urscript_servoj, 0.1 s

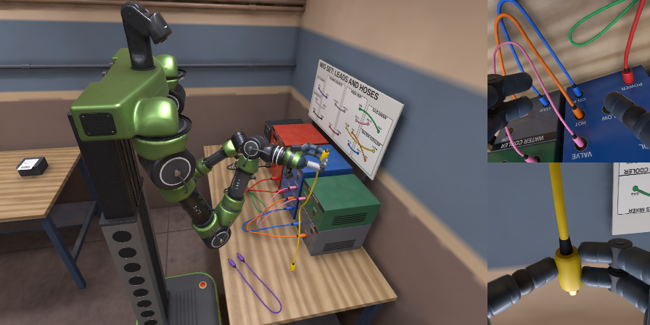R joints -23 15 143 -64 -83 -72, 578 -174 610, 100 0 -7, 0 100 0, 15, tips 0 -16 128, 12 16 130, -12 16 130. L joints -5 -7 133 -30 -94 -120, 461 225 259, 24 -14 -96, 50 87 0, 60, tips 0 39 137, 12 -38 138, -12 -38 138. Torso joints 716. Base. Camera 145 -805 1061, 20 80 -56, 98 -21 4
servoj([-0.4065, 0.2544, 2.4952, -1.1176, -1.4476, -1.2618]) # right
rq_move(225) # right
set_thumb([0.000, -0.016, 0.128]) # right
set_index([0.012, 0.016, 0.130]) # right
set_middle([-0.012, 0.016, 0.130]) # right
servoj([-0.0901, -0.1167, 2.3246, -0.5174, -1.6364, -2.0889]) # left
rq_move(133) # left
set_thumb([0.000, 0.039, 0.137]) # left
set_index([0.012, -0.038, 0.138]) # left
set_middle([-0.012, -0.038, 0.138]) # left
set_torso([0.716])
set_base([0.000, 0.000, 0.0000])

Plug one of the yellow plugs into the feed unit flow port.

servoj([-0.4065, 0.2547, 2.4959, -1.1174, -1.4482, -1.2629]) # right
rq_move(255) # right
set_thumb([0.000, -0.010, 0.125]) # right
set_index([0.012, 0.010, 0.128]) # right
set_middle([-0.012, 0.011, 0.128]) # right
rq_move(134) # left
set_thumb([0.000, 0.038, 0.137]) # left
set_index([0.012, -0.037, 0.138]) # left
set_middle([-0.012, -0.037, 0.138]) # left
